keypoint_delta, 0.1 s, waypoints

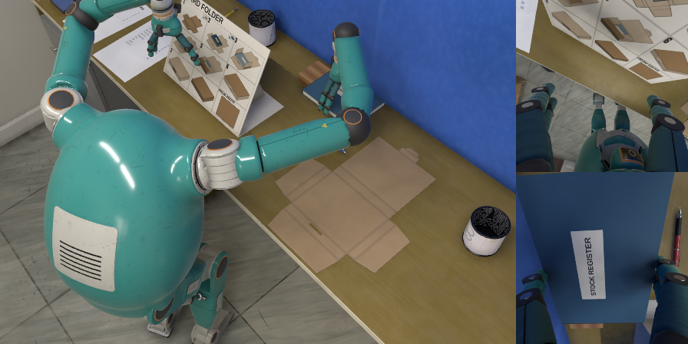R 175 1212 1182, 0 100 1, -76 1 -65, 126, tips 0 -85 140, 12 76 145, -12 76 145. L -318 1064 1234, 0 100 0, 92 0 -40, 126, tips 0 75 145, 12 -74 147, -12 -74 147. Base. Camera 1302, -5 80 60, 100 7 0

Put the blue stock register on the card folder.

R506501454501500497499500499t500532510i500475507m500477506 L500500500 B500500500
